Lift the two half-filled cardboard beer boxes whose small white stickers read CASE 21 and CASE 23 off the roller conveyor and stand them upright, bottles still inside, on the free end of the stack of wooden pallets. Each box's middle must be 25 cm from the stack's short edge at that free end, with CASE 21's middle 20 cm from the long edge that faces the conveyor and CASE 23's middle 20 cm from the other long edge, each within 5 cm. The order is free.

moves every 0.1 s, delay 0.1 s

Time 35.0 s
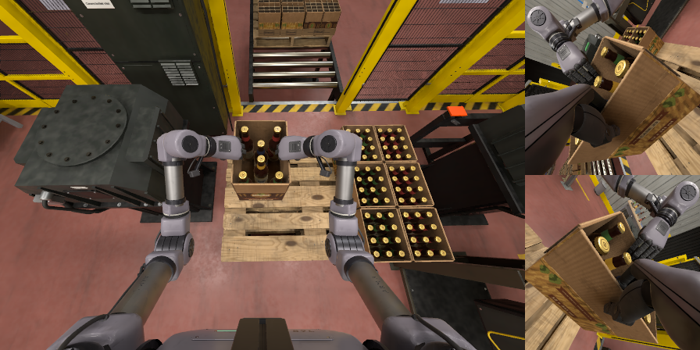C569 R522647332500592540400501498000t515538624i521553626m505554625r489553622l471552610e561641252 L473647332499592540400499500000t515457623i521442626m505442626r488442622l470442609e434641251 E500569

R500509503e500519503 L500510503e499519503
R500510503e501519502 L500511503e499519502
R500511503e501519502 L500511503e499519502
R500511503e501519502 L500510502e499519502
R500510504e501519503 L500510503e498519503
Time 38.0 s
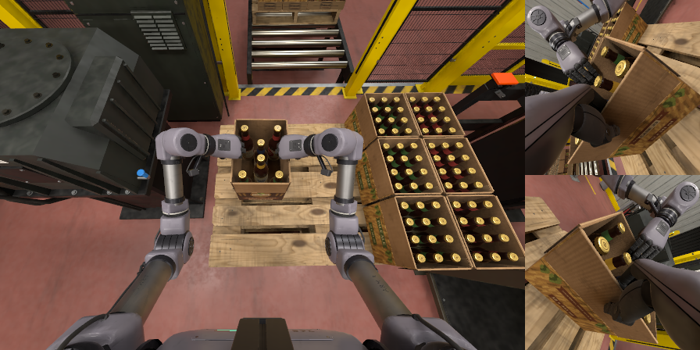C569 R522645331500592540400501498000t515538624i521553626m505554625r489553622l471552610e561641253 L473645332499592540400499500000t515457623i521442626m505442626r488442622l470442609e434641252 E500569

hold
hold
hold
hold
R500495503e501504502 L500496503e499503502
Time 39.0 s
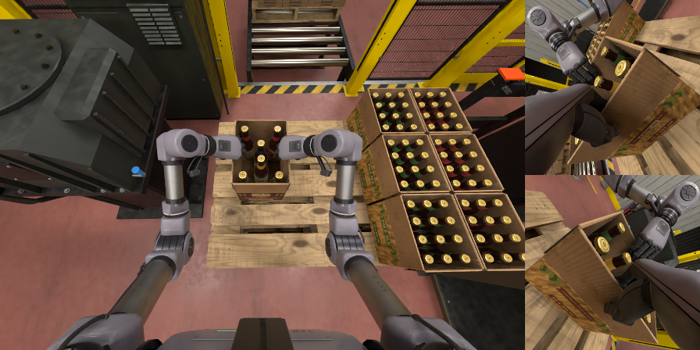C569 R522647331500592540400501498000t515538624i521553626m505554625r489553622l471552610e561641252 L473646332499592540400499500000t515457623i521442626m505442626r488442622l470442609e434640252 E500569

R500510504e501519502 L500510504e499519502
R500510504e501519502 L500510504e499519502
R500510504e501519502 L500511503e498519502
R500508504e500518504 L500509503e498518503
R500502504e501515506 L499502503e498515505
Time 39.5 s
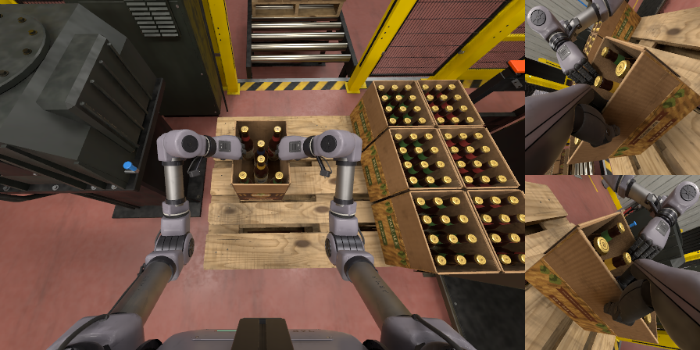C569 R522647331500592540400501498000t515538624i521553626m505554625r489553622l471552610e561641252 L473647332499592540400499500000t515457623i521442626m505442626r488442622l470442609e434640252 E500569

L499494504
hold
hold
L500492503
hold
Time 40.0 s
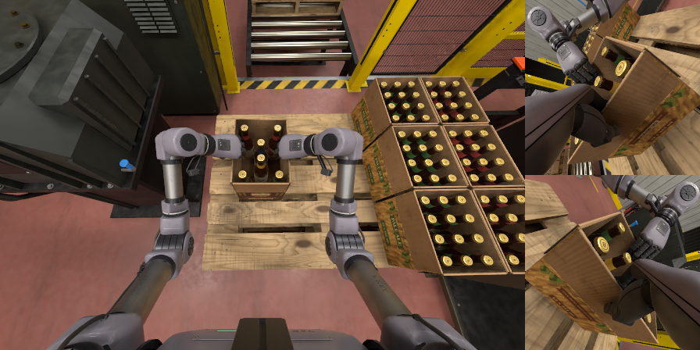C569 R522645332500592540400501498000t515538624i521553626m505554625r489553622l471552610e561641253 L473645332499592540400499500000t515457623i521442626m505442626r488442622l470442609e434641253 E500569

hold
R499491505 L500491504
R499491508 L500491507
R500490512 L500491512
R500490518 L500491518
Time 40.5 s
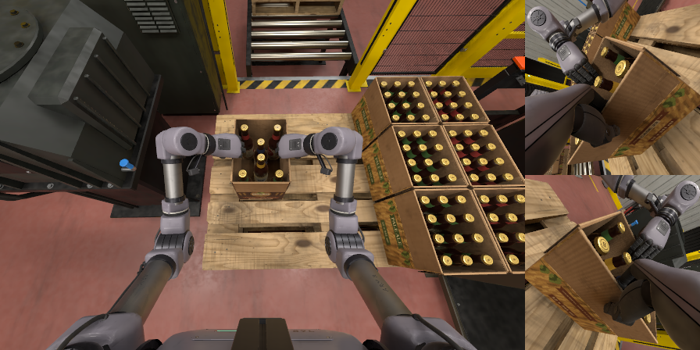C569 R522645333500592539400501498000t515538624i521553626m505554625r489553622l471552610e561641253 L473645333499592540400499500000t515457623i521442626m505442626r488442622l470442609e434641253 E500569

R499490525 L499490525
R499490532 L499490531
R498489538 L498490537
R498489540 L498491539
R498491540 L499491539
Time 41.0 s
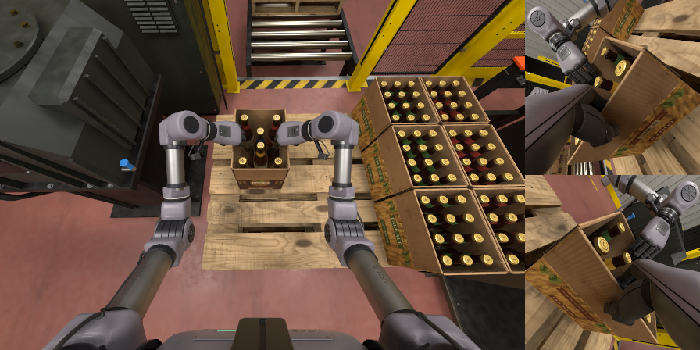C569 R522646346500592539400501498000t515538624i521553626m505554625r489553622l471552610e560636262 L472645346499592539400499500000t515457623i521442626m505442626r488442622l470442609e435635262 E500569

R498491538 L499492537
R499491536502500501500 L499492535502499499500
R499491535 L499492533
R499492532 L499492531
R499492529 L499492528502499500500
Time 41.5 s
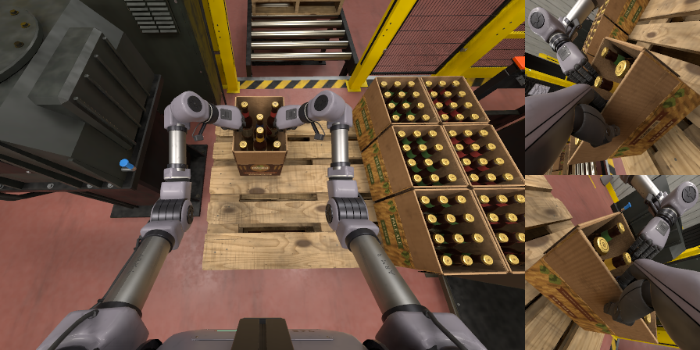C569 R521647364500592539400501497000t515538624i521553626m505553625r489553622l471552610e558624275 L472647363499592539400499500000t515457623i521442626m505442626r488442622l470442609e437625274 E500569

R499492527503500500500 L499493526
R499491525 L499493524
R499492523 L499493522
R499492520 L499493519
R500492517 L499493516
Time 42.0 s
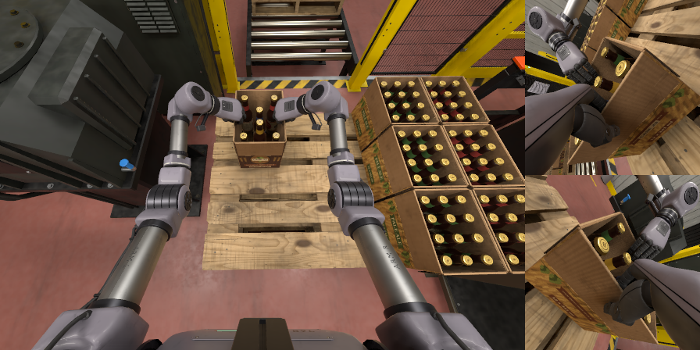C569 R521650374500592539400501496000t515538624i521553626m505553625r489553622l471552610e557614283 L471650374499592539400499500000t515457623i521442626m505442626r488442622l470442609e438616281 E500569

R500491514 L500492513502499499500
R500490511 L500491510
R500489509 L500490508
hold
L500488507
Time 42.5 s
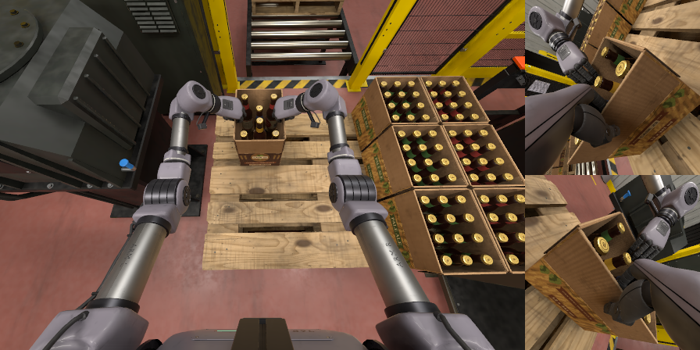C569 R521652377500592539400501496000t515538624i521553626m505553625r489553622l471552610e557610286 L471651376499592539400499499000t515457623i521442626m505442626r488442622l470442609e438612284 E500569

hold
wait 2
R500489508 L500489507
R500491509 L500491508
R500491509 L500491508
R500490509 L500491508
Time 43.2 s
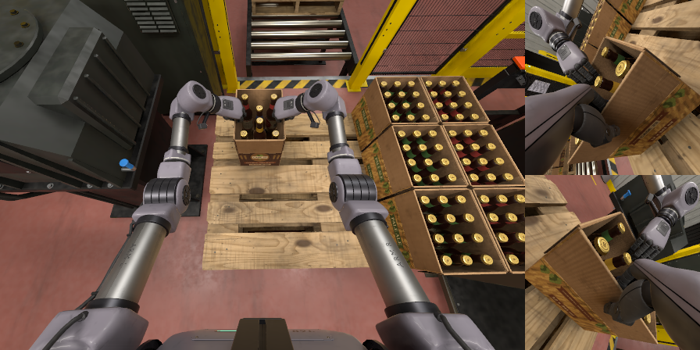C569 R521652378500592539400501496000t515538624i521553626m505553625r489553622l471552610e557609286 L471652377499592539400499499000t515457623i521442626m505442626r488442622l470442609e438612284 E500569

R500490508 L500491508
R500490508 L500491508
R500489508 L500490507
R500489508 L500489507
R500490507 L500490506
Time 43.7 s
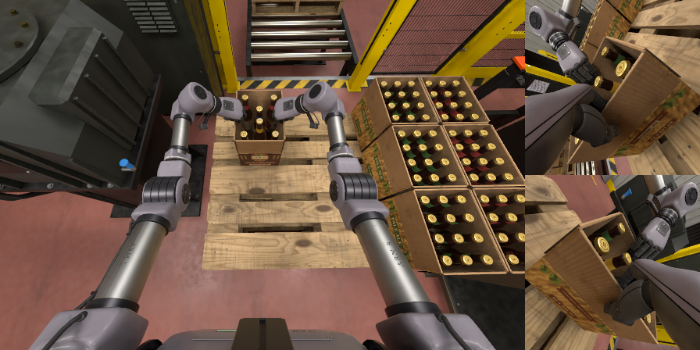C569 R521654378500592539400501496000t515538624i521553626m505553625r489553622l471552610e557608287 L471654378499592539400499499000t515457623i521442626m505442626r488442622l470442609e438611285 E500569

R500490506 L500490505
R500490505 L500491504
R500492504 L500492503
R500493503 L500493502
R500494502 L500494501
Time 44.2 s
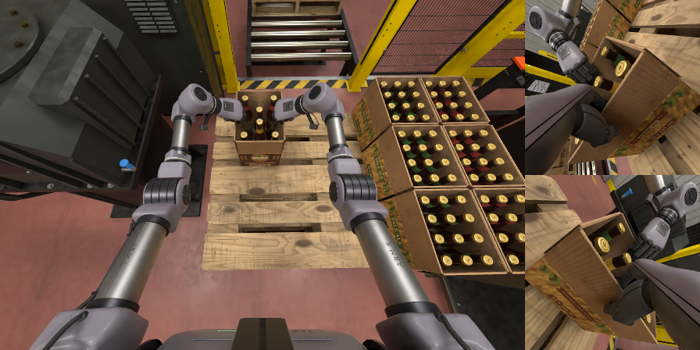C569 R520655378500592540400501497000t515538624i521553626m505553625r489553622l471552610e557609286 L471654378499592540400499499000t515457623i521442626m505442626r488442622l470442609e438612284 E500569

R501496501 L501495501
L501496502
R501496502 L501495502
hold
hold
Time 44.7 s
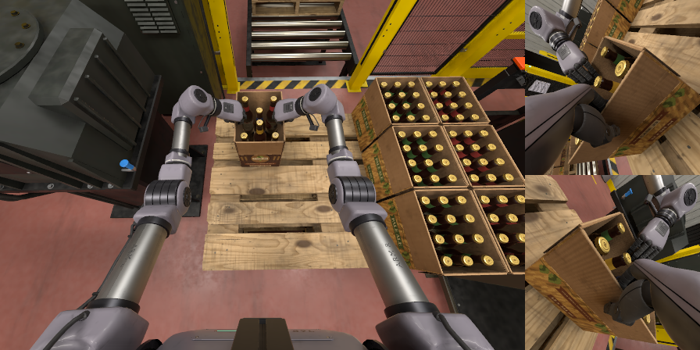C569 R520655377500591541400501497000t515538624i521553626m505553625r489553622l471552610e557611285 L471655377499591540400500499000t515457623i521442626m505442626r488442622l470442609e438613283 E500569

R501501503t503527488i499483492m500493496r500495498l500497499 L501500503t504474486i499516493m500508496r500505498l500501500
Rt501510497i500494498m500497499r500498499l500499500 Lt501491497i500506498m500503499r500502499
Rt500499500i500501500m500501500r500501500l500501500 Lt500501500i500499500m500499500r500499500l500499500
hold
Ri500501500m500501500r500501500l500501500 L500500502i500499500m500499500r500498500l500498500
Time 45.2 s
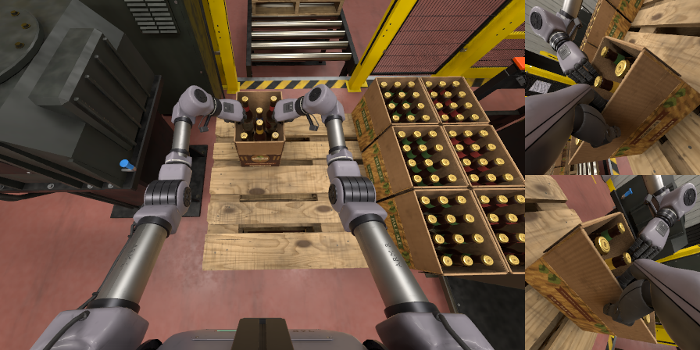C569 R520655378499591541400501497003t516536624i521554626m505554625r489554622l471553610e557611285 L471655377500591541400500499003t515460624i521442626m505441626r488441622l470442609e438613283 E500569

Rt500500499i500501500m500501500r500501500l500501500 Lt499499499i500499500m500499500l500498500
Rt500498500i500503500m500503500r500503500l499502500 Lt499502499i500497500m500497500r500497500l499497500
Rt500493500i501508499m500508500r499508499l499507500 Lt499508500i501494500m500494500r499494500l499494500
Rt499490501i501512499m500510500r499508499l497514499 Lt500514501i501491500m500491500r499492500l498492500
Rt499489501i501512500m500511500r499508499l498511500 Lt500515501i501490500m500490500r499490500l498491500
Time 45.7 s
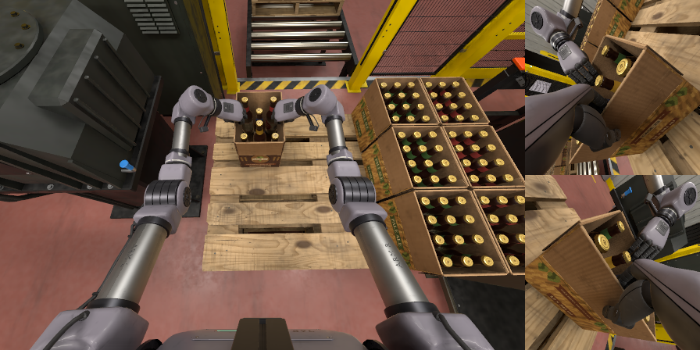C569 R521655378500591541400501497013t516532624i522560626m505560625r488560622l470558610e557611285 L471655377499591541400500499013t514465623i522437626m505437626r488436622l468436609e438613283 E500569

Rt500490500i501511500m500510500r499510500l498512500 Lt500513501i501490500m500489500r499490500l498489500
Rt500490500i501509500m500510500r499511500l498511500 Lt500511500i501489500m500489500r499490500l497488500
Rt500489500i501510500m500511500r499512500l498512500 Lt500510500i501490500m500490500r499491500l498489500
Ri501508500m500509500r499511500l498509500 Li501494500m500495500l499494500
Rt500496500 Ll500499500
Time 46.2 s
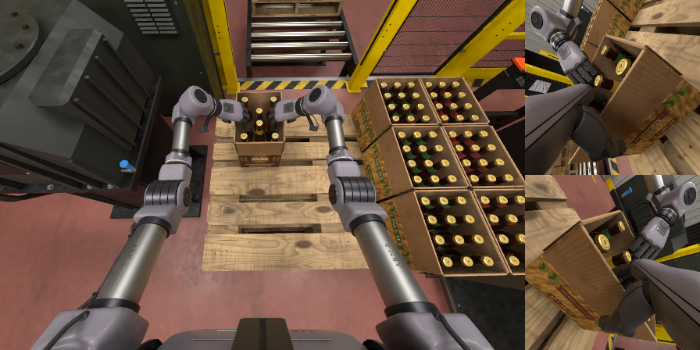C569 R521655378500591541400501497046t515516624i523577626m505577625r487576621l466578610e557611285 L471655377499591541400500499048t515484624i523421626m505420626r486421622l465419609e438613283 E500569

Rr500503500
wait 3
R500499500 L500499500
R500497500 L500496500
R500491500 L500491500
R500485500 L500485500
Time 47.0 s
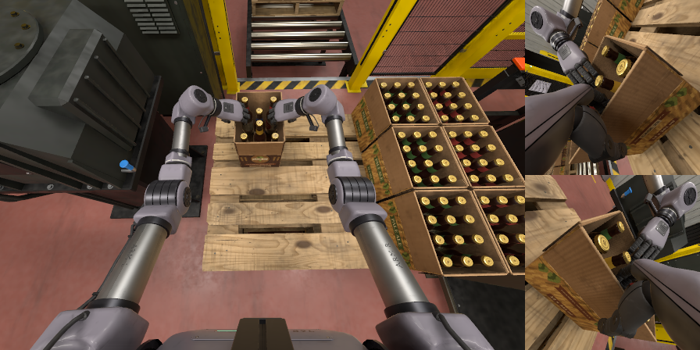C569 R521655378500591541400501497052t515513624i524580626m505581625r486580621l465581610e557611285 L471654377499591541400500499052t514486624i524420626m505419626r486420622l465419609e438613283 E500569

R501478499 L500478498501500500500
R501472497500501501500 L501472496
R501471493 L501471493
R501471490 L502470491
R501474487500501500500 L502474488
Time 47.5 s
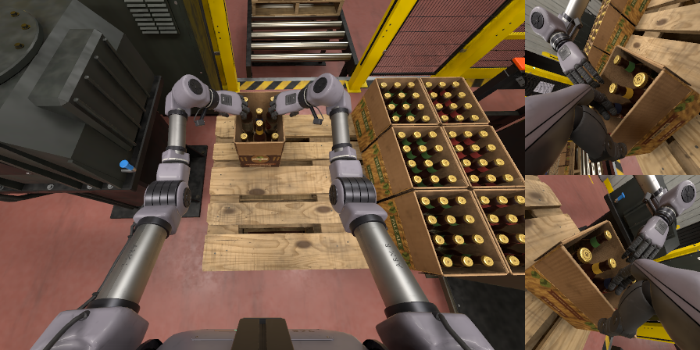C569 R521642376499591541400500498052t515513624i524580626m505581625r486580621l465581610e558612284 L472642376499591542400500499052t515486624i524420626m505419626r486420622l465419609e438614283 E500569

R502477485 L502477485
R503481482 L502481481500501500500
R503484479500500500500 L503484479
R504488476501501500500 L504488476
R504492474 L504492475500500500500
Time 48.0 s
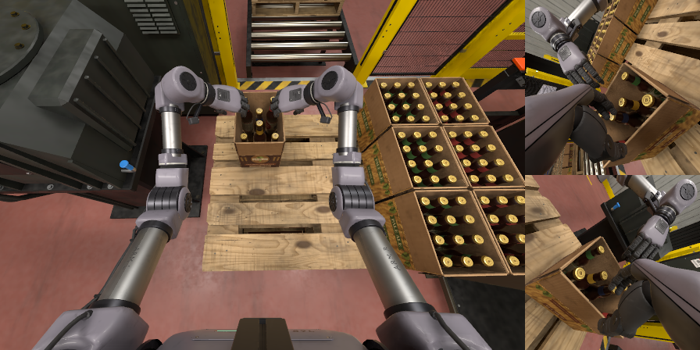C569 R522630367500591542400500499052t515513624i524580626m505581625r486580621l465581610e559617280 L473630367499591542400500499052t515486624i524420626m505419626r486420622l465419609e437618279 E500569

R504496473 L504496474
R504498475499500501500 L504498474
R503500480 L504500479
R502501485500500500500 L503501486
R501501491 L501501492
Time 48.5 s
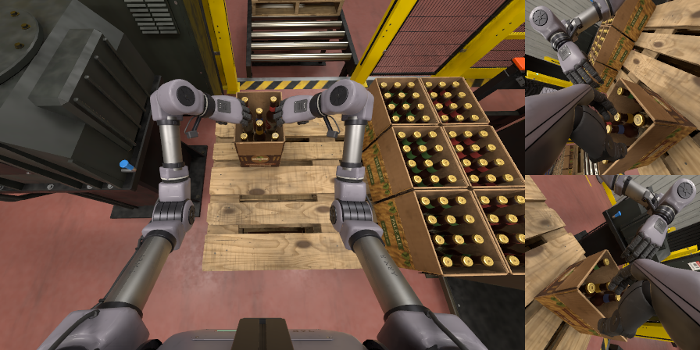C569 R524628354500590543400499500052t515513624i524580626m505581625r486580621l465581610e562626273 L475627353499590543400500499052t515486624i524420626m505419626r486420622l465419609e438626273 E500569

R500500496 L500500496
hold
hold
hold
hold
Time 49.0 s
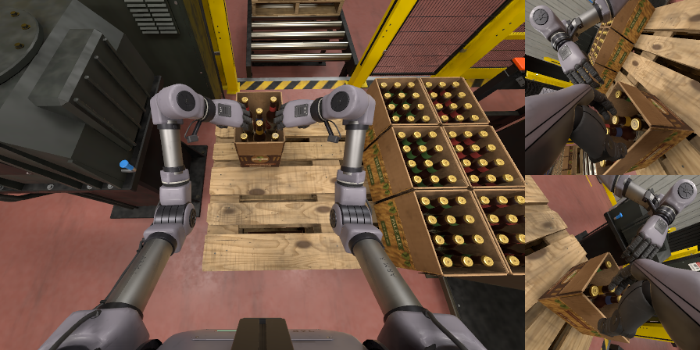C569 R525628351500590543400500500052t515513624i524580626m505581625r486580621l465581610e562628271 L475627351499591542400500499052t515486624i524420626m505419626r486420622l465419609e438627271 E500569

hold
R500498500 L500499500
R500495500e500496500 L500496500e500496499
R500492500e500492499 L500492500e500492499
R500489500e500488499 L500488500e500488499
R500487500e500486499 L500486500e500486499
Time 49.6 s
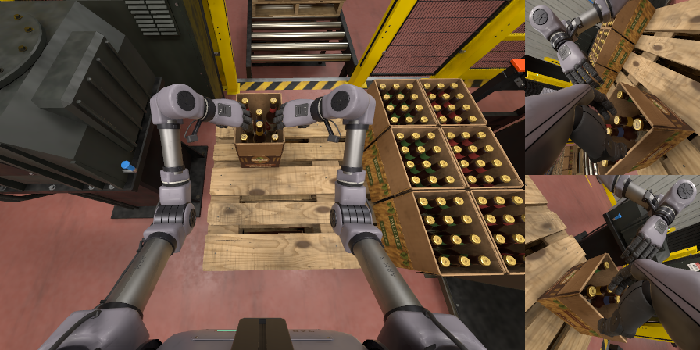C569 R525628351500590543400500500052t515513624i524580626m505581625r486580621l465581610e562628271 L475627351500591542400500499052t515486624i524420626m505419626r486420622l465419609e438628271 E500569

R500483500e500483500 L500483501e500483499
R500480500e500480500 L500480501e500481500
R500477501e500479501 L500477500e500479500
R500475501e500478502 L500475500e500478501
R500476500e500479501 L500477500e500479501
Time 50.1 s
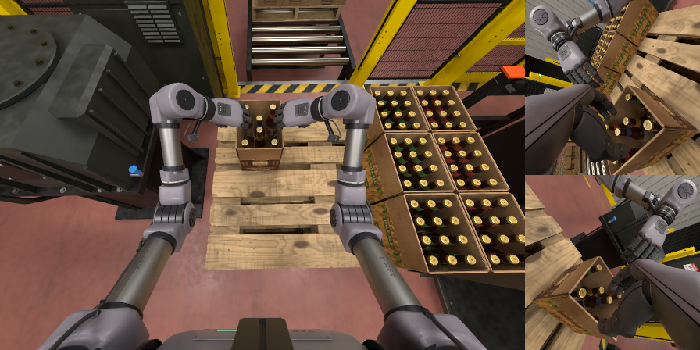C569 R525627351500590543400500500052t515513624i524580626m505581625r486580621l465581610e562628271 L475626351500590543400500499052t515486624i524420626m505419626r486420622l465419609e438628271 E500569

R500478500e500480500 L500479500e500480500
R500480500e500480500 L500480499e500480499
R500481500e500480499 L500480500e500480499
R500481500e500480499 L500480500e500480499
R500480500e500480499 L500480500e500480499
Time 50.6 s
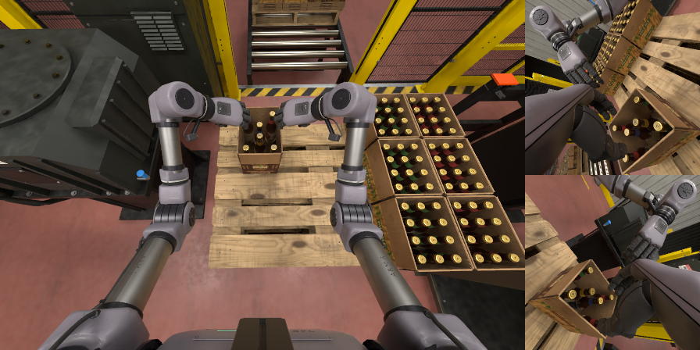C569 R525626351500590543400500500052t515513624i524580626m505581625r486580621l465581610e562628272 L475626351500591543400500499052t515486624i524420626m505419626r486420622l465419609e438628272 E500569

R500478500e500479500 L500479500e500479500
R500478500e500479500 L500478500e500479500
R500479500e500480500 L500479500e500480499
R500481500e500480499 L500481500e500481499
R500480500e500480500 L500480500e500480500
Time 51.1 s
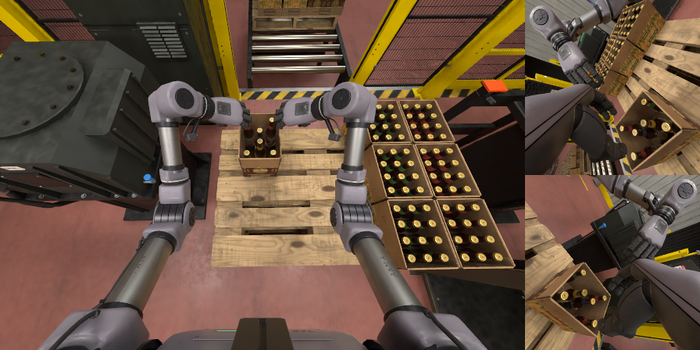C569 R524626351500590543400500500052t515513624i524580626m505581625r486580621l465581610e562628272 L475626351500590543400500499052t515486624i524420626m505419626r486420622l465419609e438628272 E500569

R500480500e500480500 L500479500e500480500
R500480500e500480500 L500480500e500480499
R500481500e500480499 L500481500e500481499
R500478500e500479500 L500479500e500479500
R500478500e500479500 L500479500e500479500
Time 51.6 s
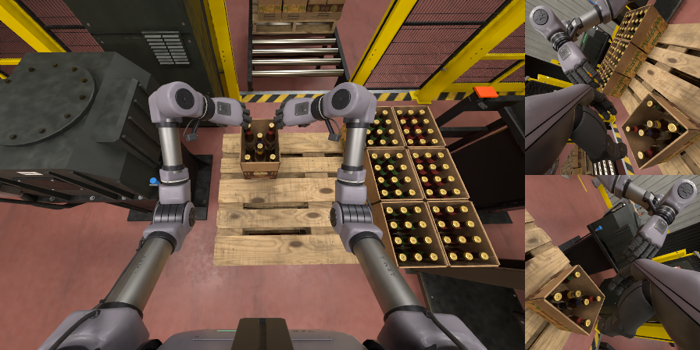C569 R524626351500590543400500500052t515513624i524580626m505581625r486580621l465581610e562628272 L475626351500591542400500499052t515486624i524420626m505419626r486420622l465419609e438628272 E500569

R500479500e500480499 L500479500e500480499
R500481500e500480499 L500480500e500480499
R500480500e500480500 L500479500e500480500
R500479500e500480500 L500479500e500480500
R500480500e500481500 L500481500e500481499
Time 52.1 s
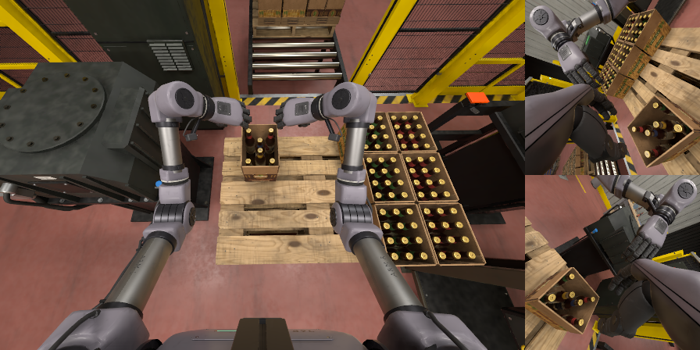C569 R524626351500590543400500500052t515513624i524580626m505581625r486580621l465581610e562628272 L475625351500590543400500499052t515486624i524420626m505419626r486420622l465419609e438628272 E500569

R500481500e500481499 L500482500e500481499
R500480500e500480500 L500479500e500480500
R500481500e500481500 L500480500e500481500
R500481500e500481499 L500482500e500482499
R500480500e500480499 L500481500e500481499
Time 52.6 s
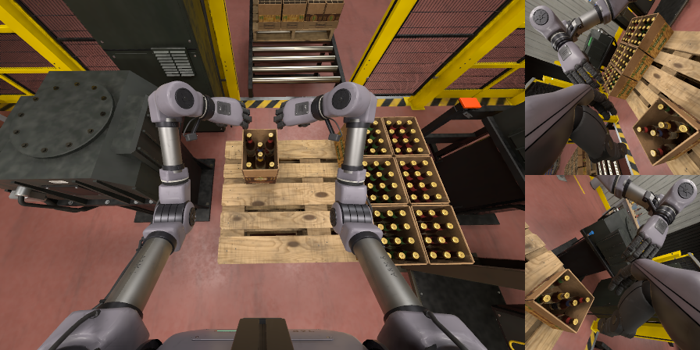C569 R524626351500590543400500500052t515513624i524580626m505581625r486580621l465581610e562628272 L475626351499591543400500499052t515486624i524420626m505419626r486420622l465419609e438628272 E500569

R500480500e500480499 L500480500e500480500
R500480500e500480499 L500480501e500480500
R500479500e500480500 L500479500e500480500
R500480500e500480500 L500479500e500480500
R500481500e500480499 L500480500e500481499
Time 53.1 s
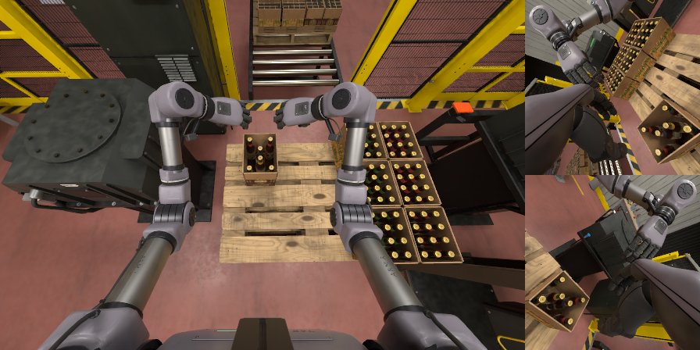C569 R524626351500590543400500500052t515513624i524580626m505581625r486580621l465581610e562628272 L475626351500591543400500499052t515486624i524420626m505419626r486420622l465419609e438628272 E500569

R500480500e500479499 L500480500e500480499
R500479500e500479500 L500480500e500480499
R500479500e500479500 L500479500e500480499
R500480500e500480499 L500480500e500480499
R500482500e500480499 L500481500e500480499
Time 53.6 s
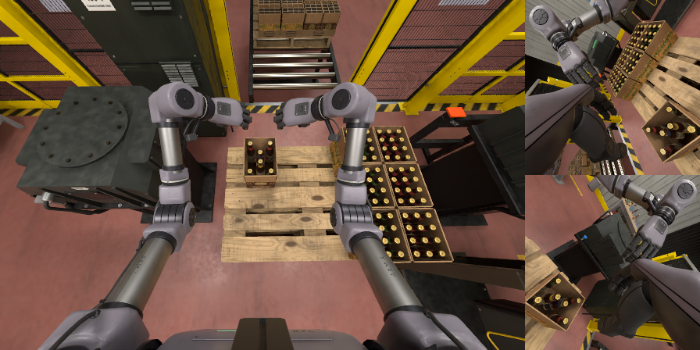C569 R524626351500590543400500500052t515513624i524580626m505581625r486580621l465581610e562628272 L475626351500591543400500499052t515486624i524420626m505419626r486420622l465419609e438628272 E500569

R500484500e500482498 L500484500e500482497
R500487500e500485498 L500488500e500486498
R500491500e500490499 L500492500e500491499
R500494500 L500494500
L500496500
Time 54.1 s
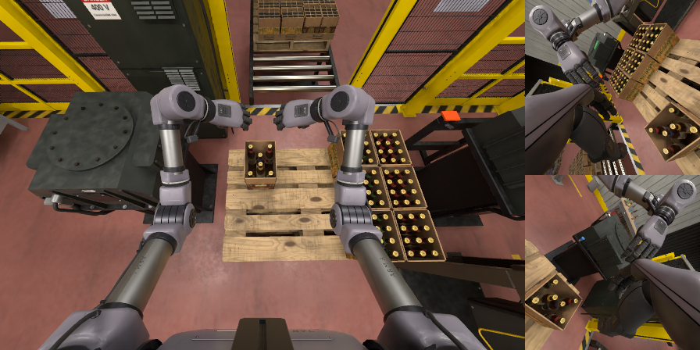C569 R524628351500590543400500500052t515513624i524580626m505581625r486580621l465581610e562628271 L475628351499591542400500499052t515486624i524420626m505419626r486420622l465419609e438628271 E500569

hold
hold
hold
B499500499
B496500497
B491501493
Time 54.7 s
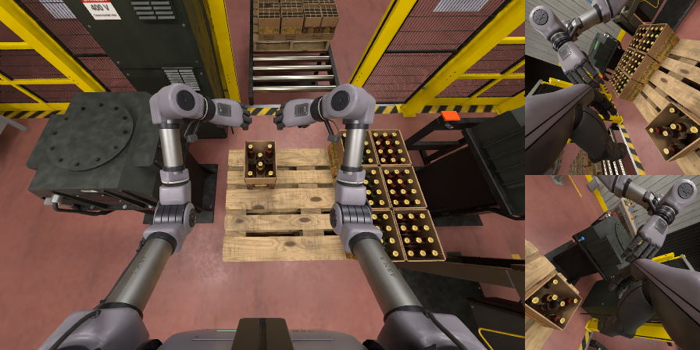C569 R524627351500590543400500500052t515513624i524580626m505581625r486580621l465581610e562627271 L475627351499591543400500499052t515486624i524420626m505419626r486420622l465419609e438627271 E500569

B485501489
B480501485
B475501482
B470502478
B466502474
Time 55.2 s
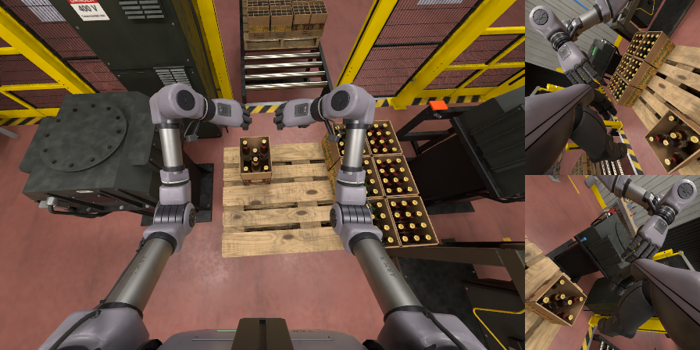C569 R525627351500590543400500500052t515513624i524580626m505581625r486580621l465581610e561627273 L475627351499591542400500499052t515486624i524420626m505419626r486420622l465419609e437627272 E500569

L500500500 B461503471
B456503467
B452504464
B449504462
B444505459
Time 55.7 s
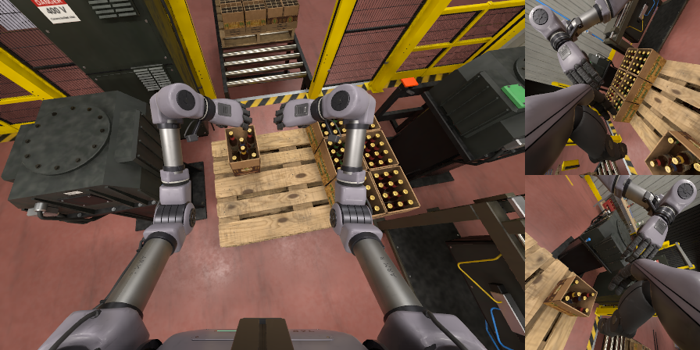C569 R525627351500590543400500500052t515513624i524580626m505581625r486580621l465581610e561627275 L475627351499591542400500499052t515486624i524420626m505419626r486420622l465419609e437627273 E500569

B441505456
B439505454
B437505452
B435506451
B432507449
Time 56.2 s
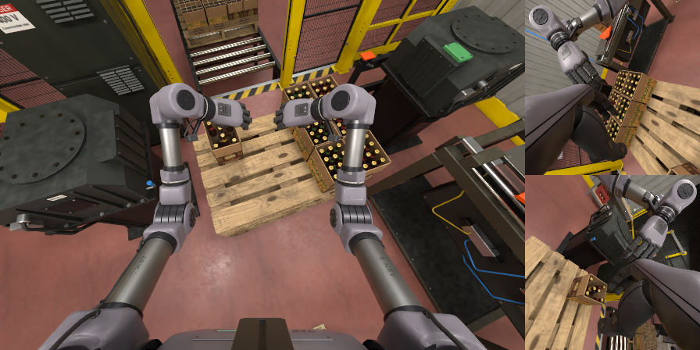C569 R525627351500590543400499500052t515513624i524580626m505581625r486580621l465581610e561627276 L475627351499591542400500499052t515486624i524420626m505419626r486420622l465419609e437627274 E500569

B431507448
B427507445
B428506446
B426507445
B427507446
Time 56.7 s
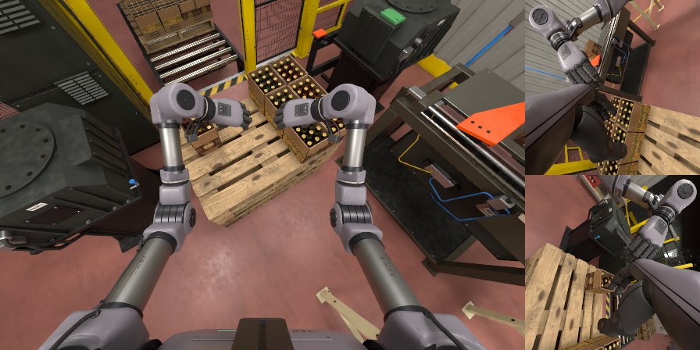C569 R525627351500590543400499500052t515513624i524580626m505581625r486580621l465581610e561627277 L475627351499591542400500499052t515486624i524420626m505419626r486420622l465419609e437627274 E500569

B427507445
B428507445
B428507445
B430506448
B431506448
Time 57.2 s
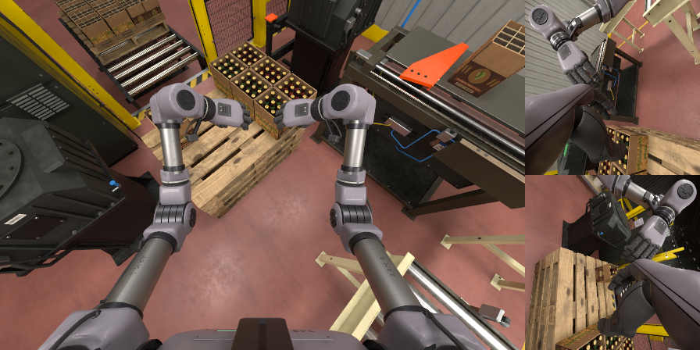C569 R525627351500590543400499500052t515513624i524580626m505581625r486580621l465581610e561627276 L475627351499591542400500499052t515486624i524420626m505419626r486420622l465419609e437627274 E500569

B433506449
B435506451
B437505453
R500500500 B440505456
B444505458
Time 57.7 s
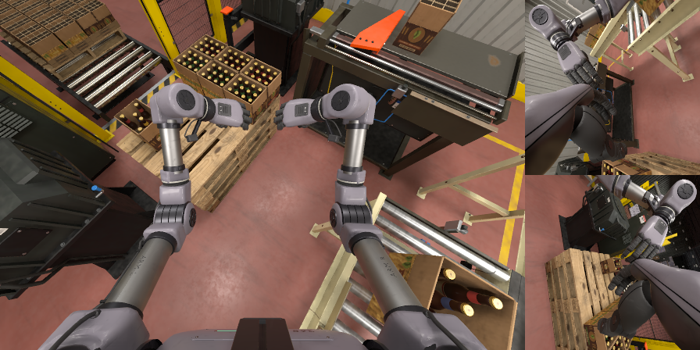C569 R525627351500590543400499500052t515513624i524580626m505581625r486580621l465581610e561627276 L475627351499591542400500499052t515486624i524420626m505419626r486420622l465419609e437627274 E500569

B447504460
B450504462
B455503466
B459503469
B463503473
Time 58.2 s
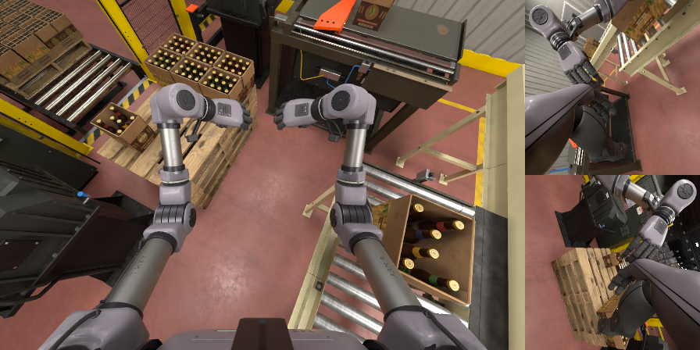C569 R525627351500590543400499500052t515513624i524580626m505581625r486580621l465581610e561627274 L475627351499591542400500499052t515486624i524420626m505419626r486420622l465419609e437627273 E500569

B467502476
B472502479
B478501483
B483501487
B487500490
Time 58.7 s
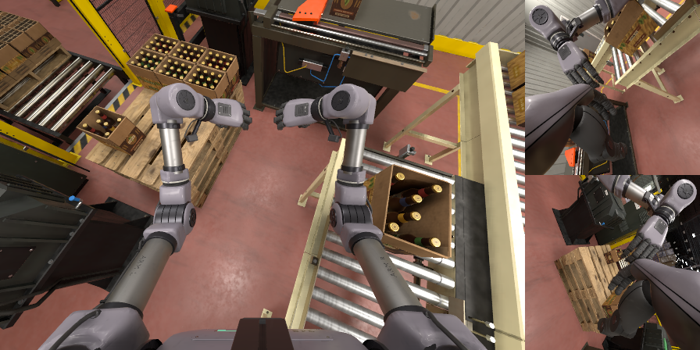C569 R525627351500590543400499500052t515513624i524580626m505581625r486580621l465581610e562627273 L475627351499591542400500499052t515486624i524420626m505419626r486420622l465419609e438627272 E500569

B492500494
B497499497
B498494496
B494485492
B489475486
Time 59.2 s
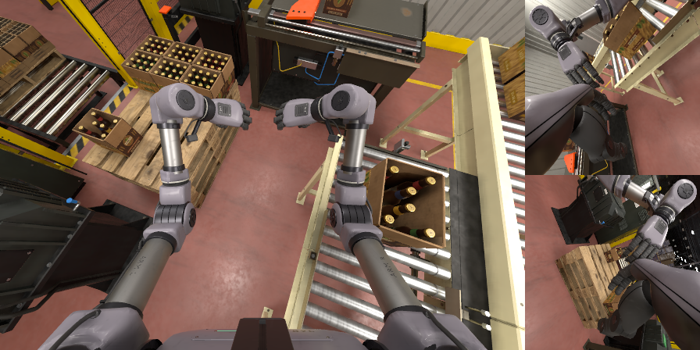C569 R524627351500590543400499500052t515513624i524580626m505581625r486580621l465581610e561627272 L475627351499590543400500499052t515486624i524420626m505419626r486420622l465419609e437627271 E500569

B485466480
B482459475
B479452471
B477445467
B475443465
